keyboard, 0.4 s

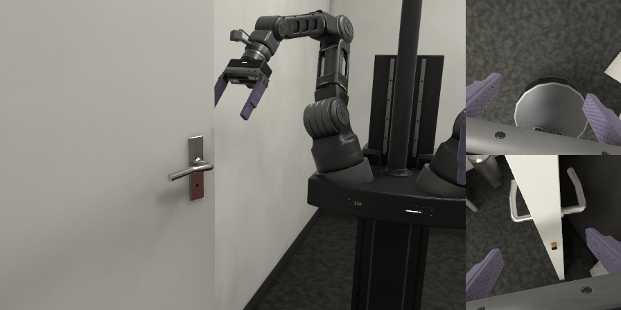R -14 136 1052, -43 77 -48, -75 -1 67, 110. L 434 195 661, 0 100 0, -91 0 41, 110. Camera 1264, 0 23 97, 100 0 0

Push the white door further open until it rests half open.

R> a8 r7 w3 k4 e2 j3 L> d13 r1 s6
